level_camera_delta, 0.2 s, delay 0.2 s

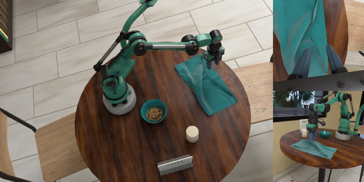R 145 1036 713, 0 100 0, 87 0 49, 30. Camera 1866, -15 85 51, 98 17 0

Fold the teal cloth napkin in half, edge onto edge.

R538503408500502500500
